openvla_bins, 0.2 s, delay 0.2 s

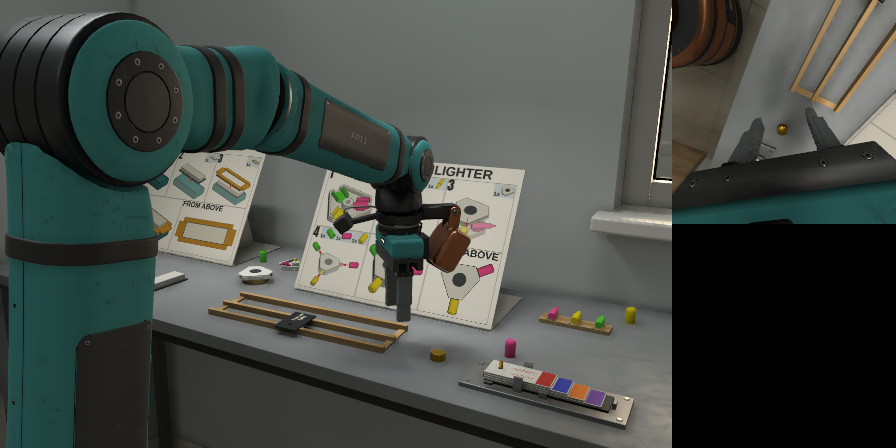R 96 128 999, 1 97 24, -17 -23 96, 58. Camera 455, 0 -97 -24

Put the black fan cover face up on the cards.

93 123 148 128 82 116 135
